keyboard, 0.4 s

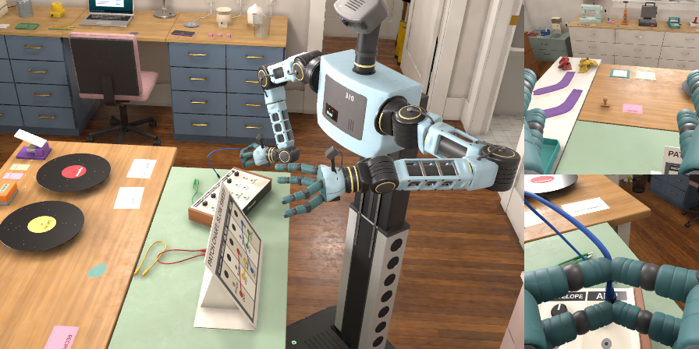R -55 1220 2028, -84 30 45, 47 0 88, 0, tips 19 -5 108, 19 6 108, -19 6 107, -19 -4 107. L 69 743 1090, -99 15 -7, -8 0 100, 112, tips 19 66 131, 19 -66 131, -19 -66 131, -19 66 131. Base. Camera 1374, 1 54 84, 100 -2 0

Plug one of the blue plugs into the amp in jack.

R> d7 f11 s7 i1 j1
